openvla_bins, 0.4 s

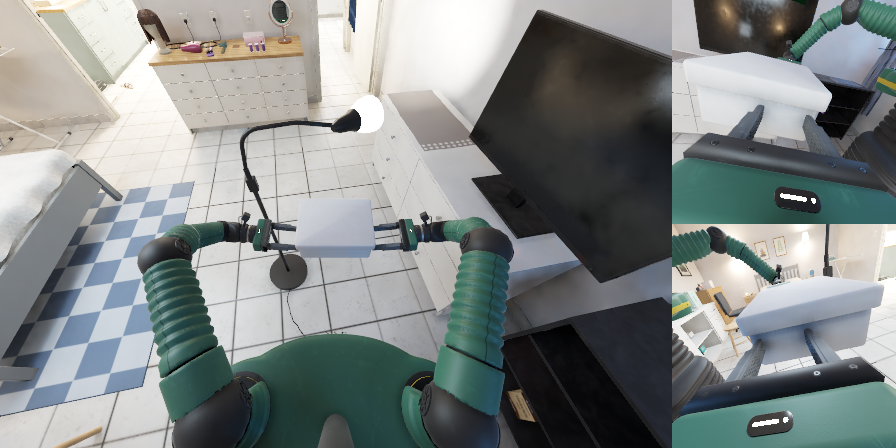R 139 51 822, -98 11 14, 0 -81 58, 69. L -145 52 822, 98 10 15, 0 82 -58, 68. Base. Head 0 54. Camera 1590, 0 -58 -82

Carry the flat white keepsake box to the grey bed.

128 128 128 128 128 128 159 128 128 128 128 128 128 158 127 132 137 128 128
